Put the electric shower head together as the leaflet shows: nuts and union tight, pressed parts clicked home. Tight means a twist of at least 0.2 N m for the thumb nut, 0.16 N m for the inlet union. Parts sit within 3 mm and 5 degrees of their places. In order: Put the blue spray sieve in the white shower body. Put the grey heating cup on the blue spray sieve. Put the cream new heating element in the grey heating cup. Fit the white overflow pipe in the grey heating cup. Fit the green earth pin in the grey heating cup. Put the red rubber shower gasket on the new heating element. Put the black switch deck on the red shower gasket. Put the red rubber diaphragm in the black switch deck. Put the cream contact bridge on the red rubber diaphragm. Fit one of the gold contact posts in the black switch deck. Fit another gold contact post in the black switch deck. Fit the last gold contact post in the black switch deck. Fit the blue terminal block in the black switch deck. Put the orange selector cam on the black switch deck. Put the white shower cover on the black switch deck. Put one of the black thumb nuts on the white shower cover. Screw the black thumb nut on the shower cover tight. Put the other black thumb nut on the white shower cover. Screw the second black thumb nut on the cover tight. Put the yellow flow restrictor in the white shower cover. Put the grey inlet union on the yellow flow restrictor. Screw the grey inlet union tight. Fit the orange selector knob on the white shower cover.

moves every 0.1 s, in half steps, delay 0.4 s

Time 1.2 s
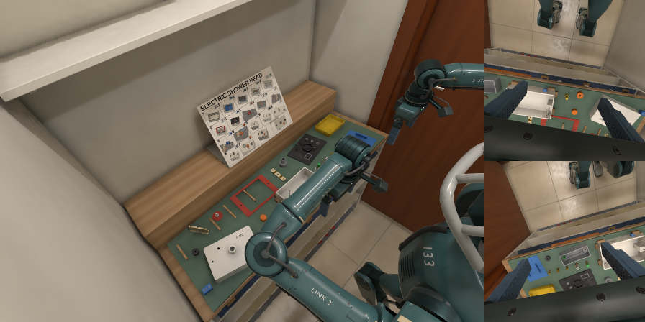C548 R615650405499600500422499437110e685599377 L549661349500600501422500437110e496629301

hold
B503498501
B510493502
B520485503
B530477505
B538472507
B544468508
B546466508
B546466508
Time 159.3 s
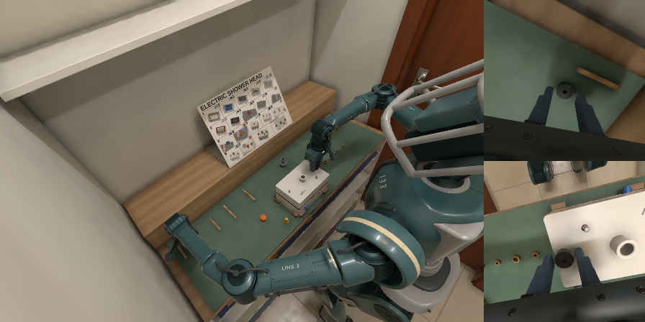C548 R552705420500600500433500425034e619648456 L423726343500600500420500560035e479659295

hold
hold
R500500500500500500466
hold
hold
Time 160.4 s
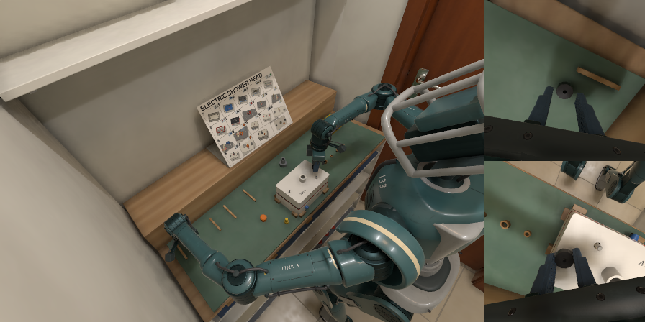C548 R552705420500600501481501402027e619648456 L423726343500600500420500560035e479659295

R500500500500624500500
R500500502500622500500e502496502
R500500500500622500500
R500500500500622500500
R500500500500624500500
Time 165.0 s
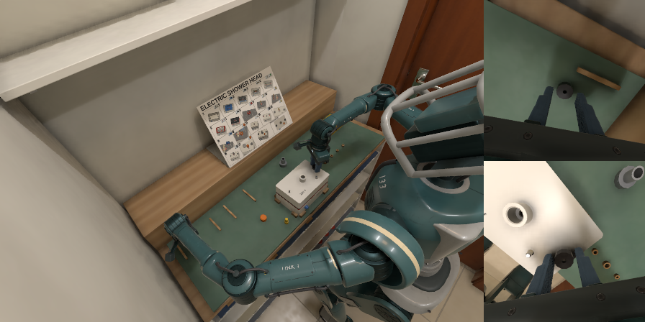C548 R552705420499600501467499594034e619649456 L423726343500600500420500560035e479659295

R502500500500378500500
R502500500500378500500e498494500
R500500500500378500500
R500500500500378500500
R500500500500378500500
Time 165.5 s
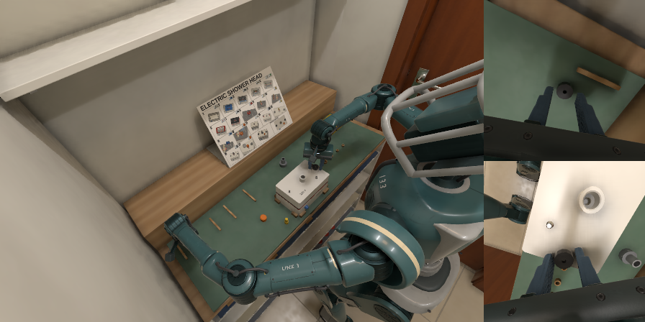C548 R552705420499600501401499514034e619648456 L423726343500600500420500560035e479659295

R500500502500378500500
R500500502500402500500
R500500500500450500500
hold
hold
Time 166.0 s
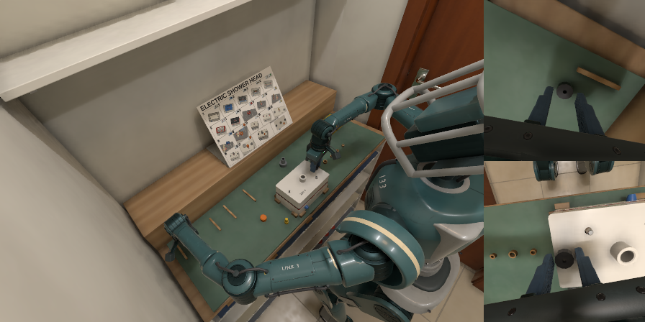C548 R552705420499600500442500418034e619648456 L423726343500600500420500560035e479659295

R500500500502500500466
hold
hold
hold
R500500500500510500500
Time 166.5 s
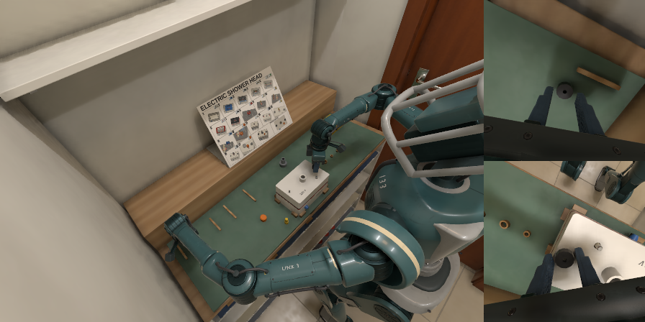C548 R552705420500600500483500401034e619648456 L423726343500600500420500560035e479659295

R500500500500550500500e500496502
R500500500500594500500
R500500500500616500500
R500500500500620500500
R500500500500622500500e502498502
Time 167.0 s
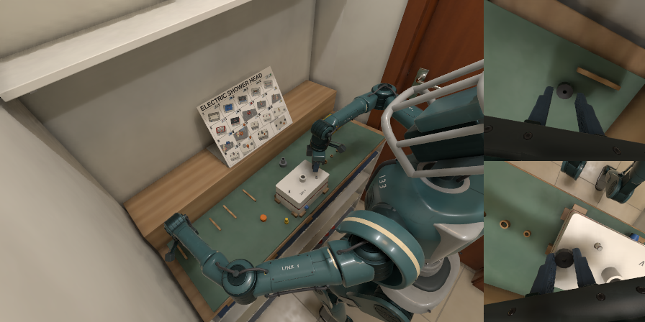C548 R552705420499600501481501402027e619648456 L423726343500600500420500560035e479659295

R500500500500622500500
R500500500500624500500
R500500500500624500500
R500500500500622500500
R500500500500622500500e502496502
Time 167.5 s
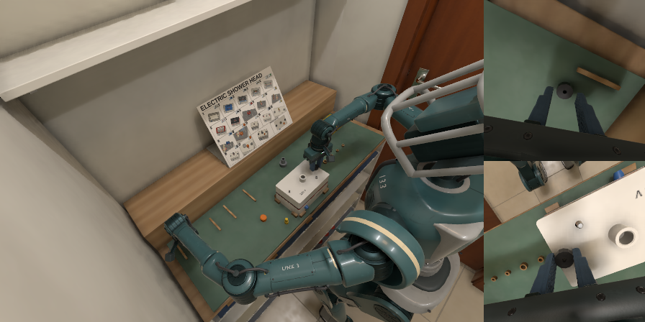C548 R552705420500600501409500460027e619648456 L423726343500600500420500560035e479659295

R500500500500622500500
R500500500500622500500
R500500500500622500500
R500500500500622500500
R500500500500622500500
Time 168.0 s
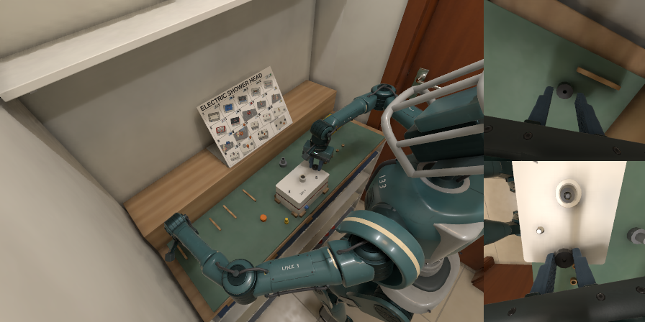C548 R552705420500600501422499563027e619648456 L423726343500600500420500560035e479659295

R500500500500622500500
R500500500500624500500
R500500500500624500500e500496500
R500500500500622500500
R500500500500622500500
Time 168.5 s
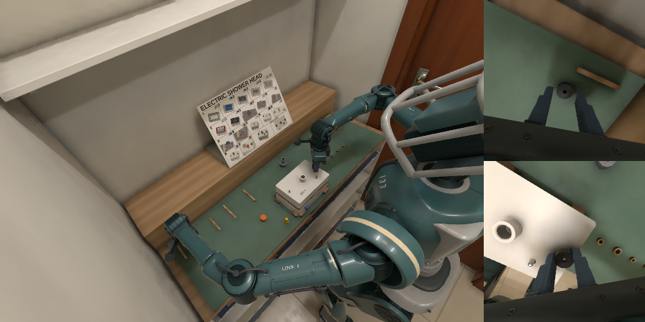C548 R552705420500600500520500598027e619649456 L423726343500600500420500560035e479659295

R500500500500622500500
R500500500500622500500
R500500500500622500500
R500500500500614500500
R500500500500574500500e498492500
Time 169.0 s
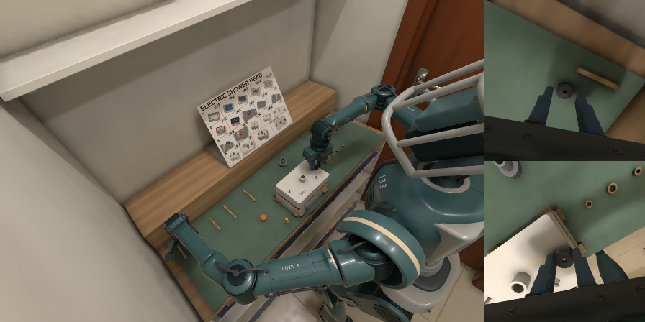C548 R552705420500600500596500527027e619649456 L423726343500600500420500559035e479659295

hold
R500500500500506500500
hold
hold
R500500500500498500515
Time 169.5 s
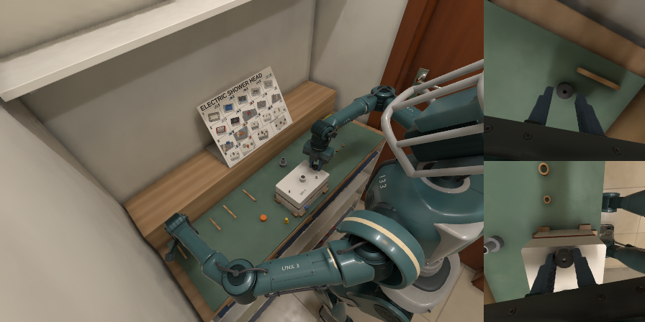C548 R552705420499600501577501436027e619650456 L423726343500600500420500560035e479659295

R500500500500498500507
hold
hold
R500500500500492500500
R500500500500452500500
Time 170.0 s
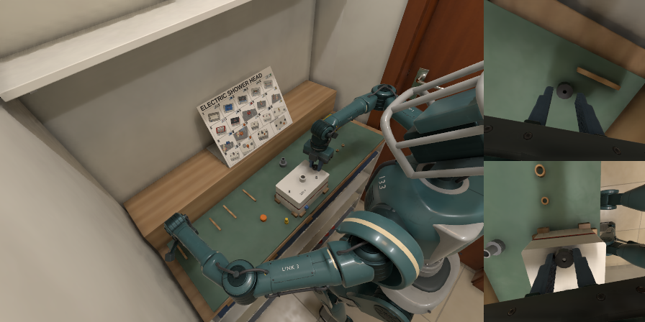C548 R552705420499600501575501434027e619649456 L423726343500600500420500560035e479659295

R500500502500408500500
R500500502500384500500
R500500500500378500500
R500500500502378500500
R498500500502378500500
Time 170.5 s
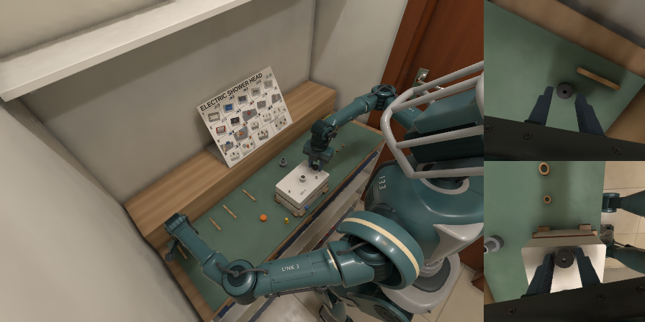C548 R552705420499600501584501445034e619649456 L423726343500600500420500560035e479659295

R498500500500376500500e498490500
R498500500500378500500
R500500500500378500500
R500500498500378500500
R500500500500378500500
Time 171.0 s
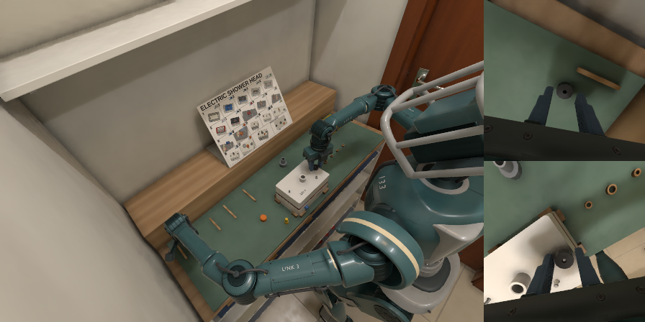C548 R552705420500600501588500547034e619649456 L423726343500600500420500560035e479659295

R500500500500376500500
R500500500500378500500
R500500500500378500500
R500500500500378500500e498492500
R502500500500376500500
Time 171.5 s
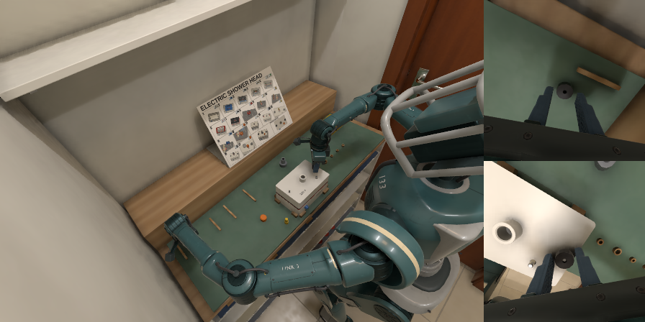C548 R552705420499600501499499600034e619648456 L423726343500600500420500560035e479659295

R500498498500378500500
R500500498500378500500
R500500500500378500500
R502500500500378500500
R502500500500378500500
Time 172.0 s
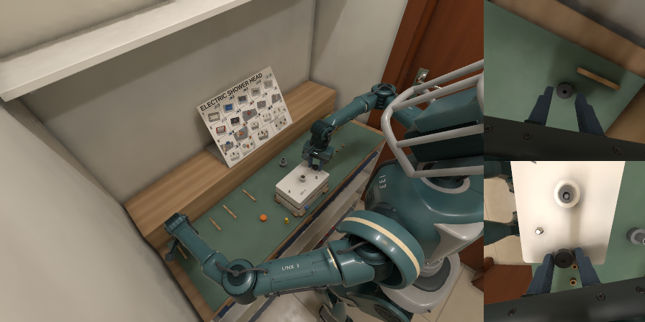C548 R552705420499600501410499544034e619648456 L423726343500600500420500560035e479659295

R500500500500378500500e500496502
R500500502500378500500
R500500502500386500500
R500500500500426500500
R500500500
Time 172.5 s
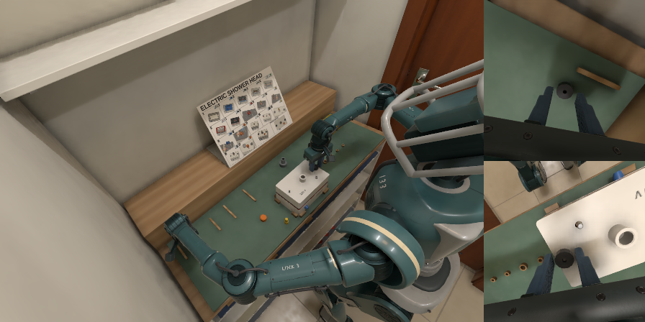C548 R552705420499600501419500441034e619648456 L423726343500600500420500560035e479659295

hold
hold
R500500500500500500492
hold
hold
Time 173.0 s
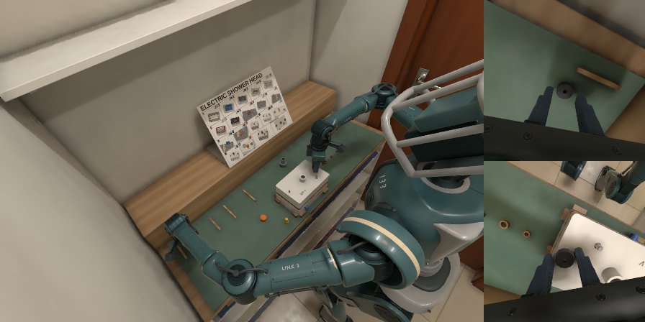C548 R552705420499600500483500401034e619648456 L423726343500600500420500560035e479659295

hold
hold
R500500500500500500492
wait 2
R500500500500524500492 L500508500
R500500500500568500500 L500522500
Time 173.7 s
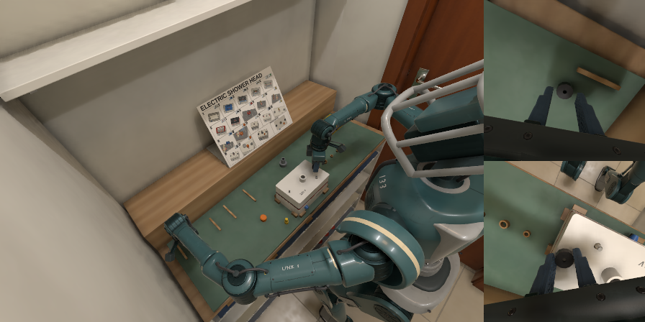C548 R552705420499600500483500401027e619648456 L423726343500600500420500560035e479659295

R500500500500600498500e498496502 L500528500
R500500500500610498500 L500524500
R500500500500612500500 L500516500
R500500502502612500500 L500508500
R500500502500612500500
R500500500500612500500
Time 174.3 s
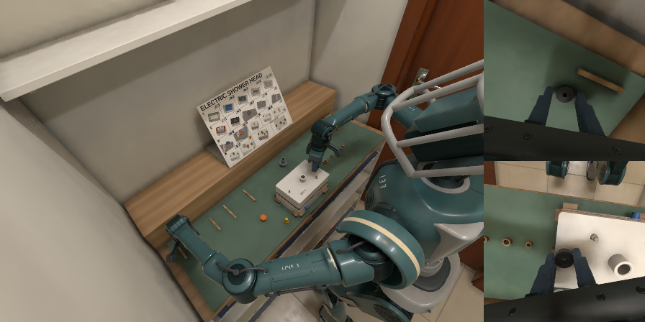C548 R552705420500600500445500416027e619648456 L423730343501600500420500560035e479660296

R500500500500614498500e498494502
R500500500500614498500
R500500500500612498500
R500500500500612500500
R500500500500612500500
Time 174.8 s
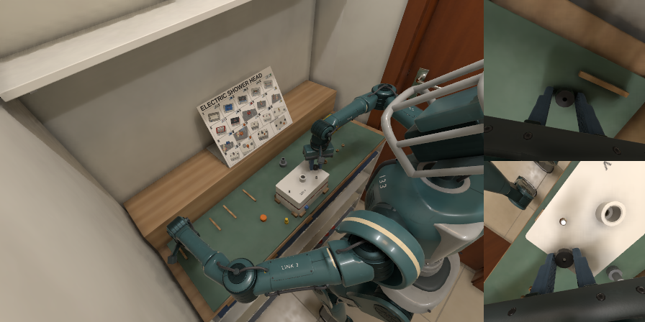C548 R552705420499600500400499501027e619648456 L423732343500600500420500560035e479661297

R502500500500614500500
R500500500500612500500
R500500500500612500500
R500500500500612500500e498494500
R500500500500612500500
